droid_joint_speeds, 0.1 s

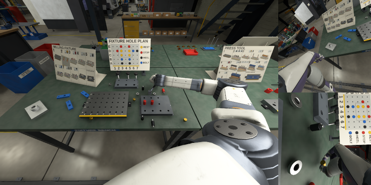R joints 52 67 -70 104 21 -63 30, 580 -450 887, 12 -61 -79, 98 19 0, 6, tips 15 32 124, 15 61 125, 7 45 63, -10 42 57, -22 42 51. L joints -9 75 46 119 80 -94 18, 412 464 1136, 0 0 -100, -100 0 0, 96, tips 15 12 123, 21 -106 124, 4 -106 125, -13 -107 122, -28 -104 102. Torso joints 705. Base. Head -28 47. Camera 121 -37 1416, 61 -32 -73, -47 -88 0

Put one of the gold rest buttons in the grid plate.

[0.23, -0.02, 0.18, 0.26, 0.39, -0.37, -0.16, 1.00, 0.000, 0.000, 0.000, 0.000, 0.000, 0.000, 0.000, 0.000, 0.000, 0.000, 0.000, 0.000, 0.000, 0.000, 0.000, 0.00, 0.01, -0.01, 0.00, 0.00, 0.01, 0.01, 0.00, 0.000, 0.000, 0.000, 0.000, 0.000, 0.000, 0.000, 0.000, 0.000, 0.000, 0.000, 0.000, 0.000, 0.000, 0.000, -0.001, 0.000, 0.000, 0.00, 0.00, 0.00]
